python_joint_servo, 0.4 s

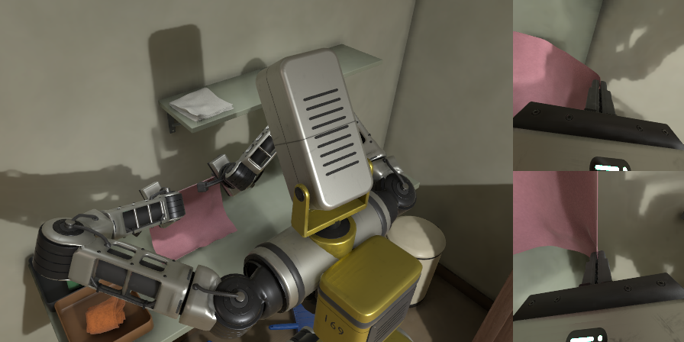R joints 122 11 -130 112 -127 73 18, 526 -79 159, 81 -19 -56, 58 18 79, 2. L joints 114 40 -124 120 35 -56 18, 538 133 159, 81 -12 -57, 58 9 81, 2. Torso joints 323. Base. Camera -303 468 917, 61 -52 -60, -65 -76 0
right.servo_j([2.129, 0.187, -2.272, 1.961, -2.221, 1.268, 0.318])
right.gripper.move(0.002)
left.servo_j([1.995, 0.704, -2.169, 2.097, 0.605, -0.979, 0.308])
left.gripper.move(0.002)
torso.move(0.323)
base.move(0.000, 0.000, 0.000)

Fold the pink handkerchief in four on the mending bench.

right.servo_j([1.972, 0.208, -2.253, 1.763, -2.309, 1.216, 0.199])
right.gripper.move(0.000)
left.servo_j([1.896, 0.625, -2.173, 1.881, 0.572, -0.862, 0.288])
left.gripper.move(0.000)
